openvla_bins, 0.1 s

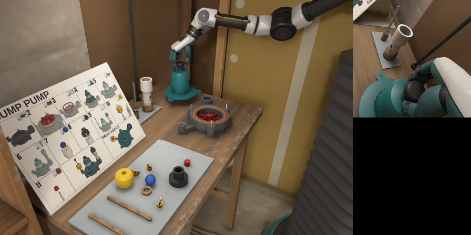R 19 -220 1219, 2 88 47, -97 13 -20, 18, tips 15 30 123, 24 65 125, 6 62 124, -10 42 56, -22 42 51. Base. Camera 1410, 0 -85 -52

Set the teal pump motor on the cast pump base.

131 124 117 128 139 135 9 128 128 128 128 127 127 128 128 128 128 128 128 128 128 128 128 128 128
